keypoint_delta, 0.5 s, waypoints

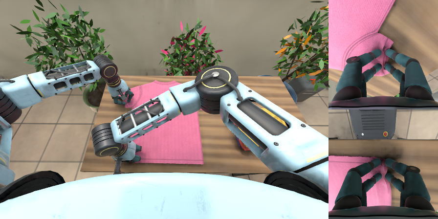R -135 554 99, 7 100 0, -100 7 0, 8, tips 19 -12 130, 19 12 129, -19 11 129, -19 -11 129. L -203 554 376, 6 100 3, -84 6 -53, 8, tips 18 13 129, 19 -11 129, -19 -11 129, -19 11 129. Base. Head 0 60. Camera 568, 0 87 50, 100 0 0

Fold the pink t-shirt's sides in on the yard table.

R503502497514499502482501502t500493502i500509503m500509503r500491503 L502504501489500493513498509t500507503i500492503m500492502r500510503 B501500500 E496495
